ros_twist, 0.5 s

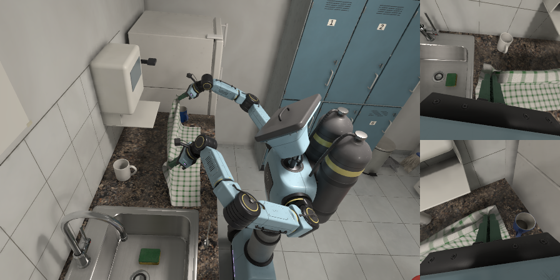R 569 -556 262, 75 -15 -65, -19 -98 1, 3. L 555 8 263, 66 -14 -73, -21 -98 0, 3. Camera 453 773 1064, -5 -76 -65, -100 0 8

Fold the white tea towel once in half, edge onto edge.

right_twist: {linear: {x: 0.126, y: -0.005, z: -0.147}, angular: {x: -0.01, y: 0.01, z: -0.04}}
right_gripper: {position: 0.005}
left_twist: {linear: {x: 0.125, y: -0.006, z: -0.149}, angular: {x: -0.01, y: -0.05, z: 0.00}}
left_gripper: {position: 0.005}
